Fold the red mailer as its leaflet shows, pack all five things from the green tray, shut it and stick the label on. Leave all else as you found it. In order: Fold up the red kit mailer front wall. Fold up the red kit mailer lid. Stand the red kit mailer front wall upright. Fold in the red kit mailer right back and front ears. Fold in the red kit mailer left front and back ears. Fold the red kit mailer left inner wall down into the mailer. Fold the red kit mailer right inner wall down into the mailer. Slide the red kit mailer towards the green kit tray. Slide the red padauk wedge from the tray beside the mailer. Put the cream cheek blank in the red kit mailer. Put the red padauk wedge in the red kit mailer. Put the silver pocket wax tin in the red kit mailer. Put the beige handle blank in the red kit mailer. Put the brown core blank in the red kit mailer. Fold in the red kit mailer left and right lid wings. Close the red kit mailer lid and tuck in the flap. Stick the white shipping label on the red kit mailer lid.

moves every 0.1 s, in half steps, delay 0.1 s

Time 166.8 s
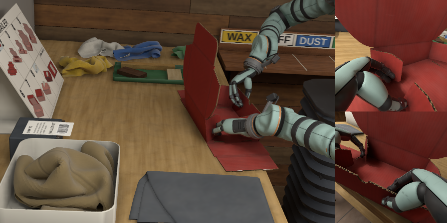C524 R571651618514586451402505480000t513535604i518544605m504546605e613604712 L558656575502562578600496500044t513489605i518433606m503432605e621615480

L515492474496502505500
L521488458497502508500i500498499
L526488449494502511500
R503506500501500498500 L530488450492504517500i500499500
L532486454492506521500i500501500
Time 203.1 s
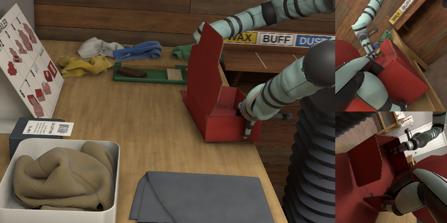C524 R540649634473592472526478406002t512529604i518542604m504547605e602599708 L565655576492596528521529406024t512493602i518454606m505458599e586574486

Rt501493500i500510501m500508500
Ri500511501
Rt500496500
Rt500499500i500505501
hold
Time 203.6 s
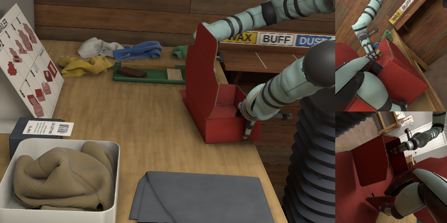C524 R540649634473592472526478406018t513523604i518553605m504555605e602599708 L565655576492596528521529406024t513493602i518454606m505459599e586574486

Rm499500500
R503488500
R506474499
R508458499
R512444497501502498500
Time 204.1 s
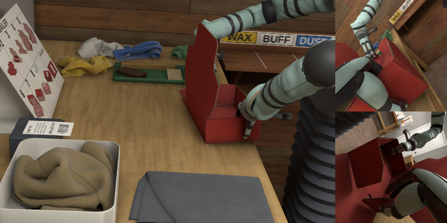C524 R540646634473592472526478406020t513523604i518555605m503555605e602598709 L565655576492596528521529406024t513493602i518454606m505459599e586574486

R510452497500502497500
R507476498
hold
hold
hold
R510488483500510493500t500505500i500494500m500495500e491484498
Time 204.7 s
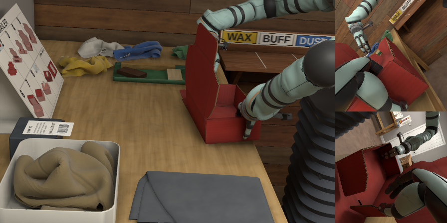C524 R541638633474592472524478406020t513523604i518555605m503555605e602593711 L565655576492596528521529406024t513493602i518454606m505459599e586574486

R519480464500522483500
R521484456500526480500i500494500m500495500
R519494454500524480500t500504500i500494500m500495500
R519496454500524480500t500504500i500494500m500495500
R522498454500526480500t500504500i500493499m500495500
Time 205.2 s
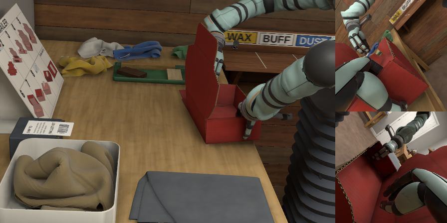C524 R546636624484596477502476403006t513529604i518547606m503548605e599589710 L565655576492596528521529406024t513493602i518454606m505459599e586574486

R524498455500526480500t500504500m500494500
R521498456500526480500t500504500
R519500454500526480500t500504500i500499500
R518506453500526480500t500503500i499500500
R518518453502522481500t501508497i499494498m501497498
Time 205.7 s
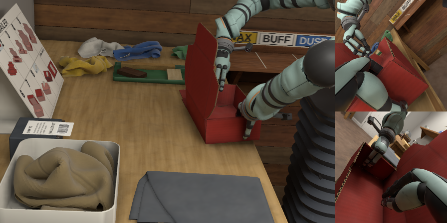C524 R551637613495598479476479405000t513533605i518543605m503542606e593586706 L565655576492596528521529406024t513493602i518454606m505459599e586574486

R518530456501518486500t502518492i498487494m501494496
R516540459500516490500t503527486i498480490m501491495
R514544465499512492500t504527484i497480489m500492495
R508550476499506494500t504525486i496482491
R504554488500504497500t505523487i497483491
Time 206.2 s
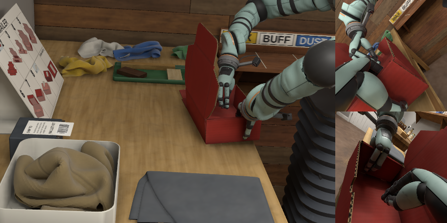C524 R555648601506598479458484411000t512540602i518539604m505540604e588594697 L565655576492596528521529406024t513493602i518454606m505459599e586574486

R504542495
R503526500t504522487i498484491m498492496
R503512500t504522488
Rt504520489i498486492m499493496
Rt505523487i498484491m501493496
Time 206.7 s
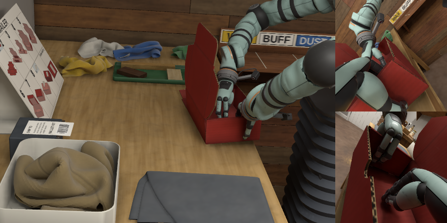C524 R555657599506598479456484411000t511540602i517538604m503539604e590601694 L565655576492596528521529406024t513493602i518454606m505459599e586574486

R502496501
hold
Rt505520488i498486492
Rt505519489m502494496
R503500500t505520489
R503504500t505522487i498484491m500492495
R502504501
R502504501
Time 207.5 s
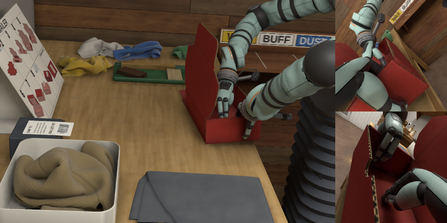C524 R555657599506598479456484411000t512541602i518538604m507540604e590601694 L565655576492596528521529406024t513493602i518454606m505459599e586574486

R503506500 L502496501
R503508500
R503510500
R503510500
R503512500m498492496 Lt500494498m499504497
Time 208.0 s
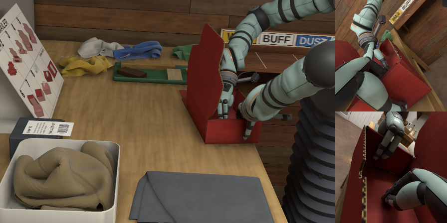C524 R555659599506598479456484411000t512540602i518538604m506540604e590602693 L565655576492596528521529406023t512493602i518454606m505460599e586575486

R503514500 Lm499504496
Lt501493498
R502514501 Lt501493498
Lt501493497
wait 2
Lt498509502i500494500m497488506
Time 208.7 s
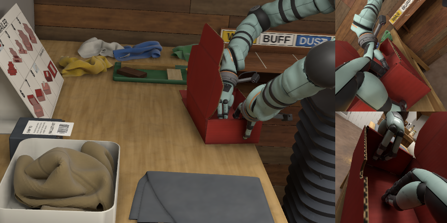C524 R555659599505598479456483412000t512541602i518538604m506540604e590602693 L566655576492596528520529406022t512491601i518454606m502459598e586575486

Lt497514501m496487506
L499496502498500499500t497513501i499497500m498486507
Lt497514498i499501499m500487504
Lt498513497i499504498m501499501
Lt499509498i499505498m501506498
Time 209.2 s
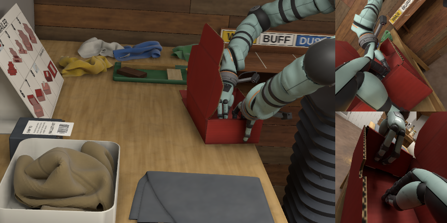C524 R555659599505598479456483412000t512541602i518538604m506540604e590602693 L565655576493596527520528406048t509507602i518449606m500443606e586574487

Li500506497m501509497
Lt500501500i500506498m501506498
Li501506498
Li501504500
Li501502501
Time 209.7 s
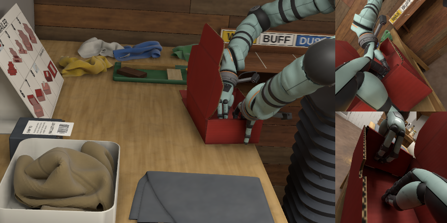C524 R555659599505598479456483412000t512541602i518538604m506540604e590602693 L565655576493596527521528406052t508516600i518453604m501450604e586574487

Li500500501
Li499497501
L500504500497504500500i497496500
L497508500493508500500i497496500
L496506499491506498500i497496499m499501500
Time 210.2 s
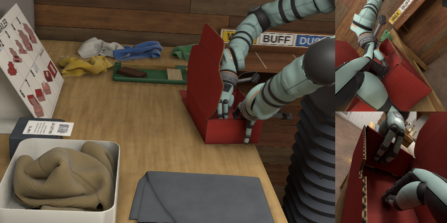C524 R555659599505598479456483412000t512541602i518538604m506540604e590602693 L565655576493596527520528406052t507516600i518451606m501451603e585574488

L496506495490502497500i500500499
L499506492i502502499m500502499
L502504491494500498500i502503500m500503499
L502500491494500498500m501503499
L502498491496500499500m501503499
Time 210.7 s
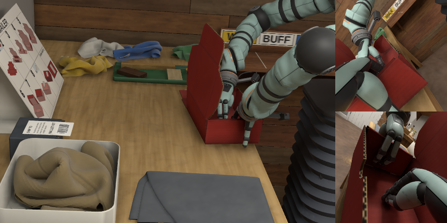C524 R555659599505598479456483412000t512541602i518538604m506540604e590602693 L565657574495598520517520404053t507516600i517450605m500451603e582569492

L502498491m502503499
L501496488i501503500m502504498
L501496488i501505499m502506497
L501496488i501509498m502509496
L501496488i500511497m502512494
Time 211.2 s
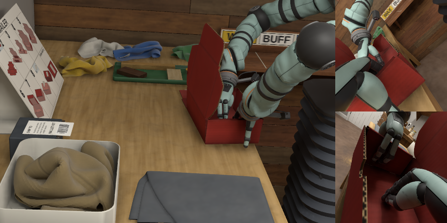C524 R555659599505598479457483412000t512541602i518538604m506541604e590602693 L565657573496598518517519403056t507516601i518447606m501448605e582567491

L502494487i499511497m502514493
hold
Lm503513493
Lm504513493
L502496494
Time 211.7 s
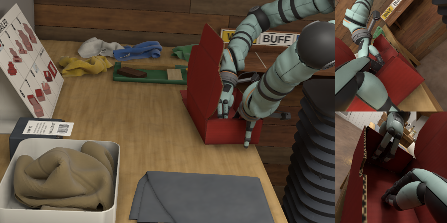C524 R555659599506597478457483412000t512541602i518538604m506541604e590602693 L565657572496598518517518403052t507516601i519451606m500451604e582567490

Lm503512493
Lm502511493
Lm501510493
L503494492m501509494
L504494488
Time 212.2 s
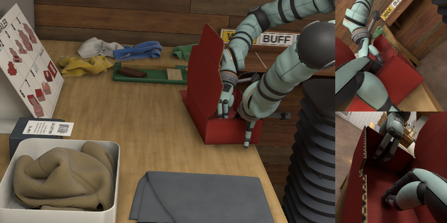C524 R555659599506597478457483412000t512541602i518538604m506541604e590602693 L565657571496598518517518403052t507516601i519451606m501451603e582567490

L502494487
L502492487
L504492488
L503492490
L502492491500500500500
